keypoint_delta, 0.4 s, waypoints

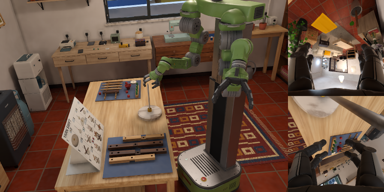R -24 829 1618, -48 79 39, -88 -42 -22, 48, tips 19 -32 146, 18 32 146, -18 32 146, -18 -32 146. L 328 562 883, -30 70 -65, 91 0 -41, 126, tips 18 74 147, 18 -74 147, -18 -74 147, -18 74 147. Base. Camera 1032, -4 50 87, 100 7 0

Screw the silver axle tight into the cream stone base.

R600568480462473523484495465t500500500i500500500m500499500 L498500500 B500500500
